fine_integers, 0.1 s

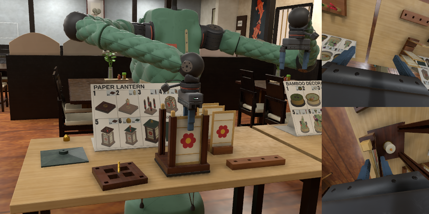R 869 -216 178, 0 0 -100, -100 1 0, 30. L 688 346 366, 0 0 -100, 0 -100 0, 110. Base. Camera 1858 -632 473, -93 30 -21, 30 95 3
86864,-21606,17842,-22080,22327,37,2973,68763,34585,36592,31403,-13,-39,11000,0,0,0

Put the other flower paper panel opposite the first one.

86866,-21605,19898,-22072,22329,32,2973,68744,34579,36600,31402,-13,-21,11000,-2,0,-3
